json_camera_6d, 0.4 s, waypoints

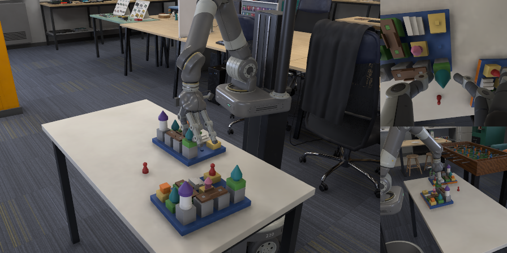R 0 28 1292, -1 93 36, 49 32 -81, 46, tips 0 -36 176, 30 124 157, 0 34 178, -30 125 157. Base. Camera 684, 0 -91 -42
{"arm": {"position": [0.000, 0.028, 1.292], "rotation": [0.872, -0.171, 0.459, 0.490, 0.320, -0.811], "gripper": 0.046, "thumb": [0.000, -0.036, 0.176], "index": [0.030, 0.124, 0.157], "middle": [0.000, 0.034, 0.178], "ring": [-0.030, 0.125, 0.157]}, "base": [0.000, 0.000, 0.000]}

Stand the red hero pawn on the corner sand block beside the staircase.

{"arm": {"position": [-0.014, 0.005, 1.274], "rotation": [0.866, -0.175, 0.469, 0.501, 0.317, -0.805], "gripper": 0.047, "thumb": [0.000, -0.036, 0.175], "index": [0.030, 0.123, 0.158], "middle": [0.000, 0.034, 0.178], "ring": [-0.030, 0.124, 0.157]}, "base": [0.000, 0.000, 0.000]}
